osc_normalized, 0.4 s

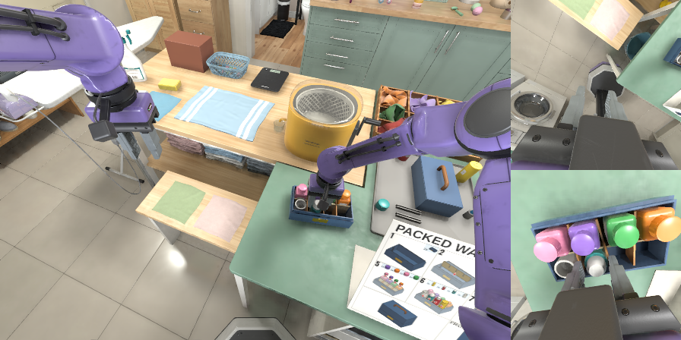R 502 -205 82, 0 0 -100, -17 -99 0, 41. L 449 226 391, 0 -1 -100, 0 -100 1, 35. Base. Head 0 52. Camera 125 0 740, 62 0 -79, 0 -100 0

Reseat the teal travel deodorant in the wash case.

[0.003, 0.001, -0.012, 0.000, 0.000, 0.000, 0.98, 0.000, 0.000, 0.000, 0.000, 0.000, 0.000, 0.26, 0.000, 0.000, 0.000, 0.000, 0.000]
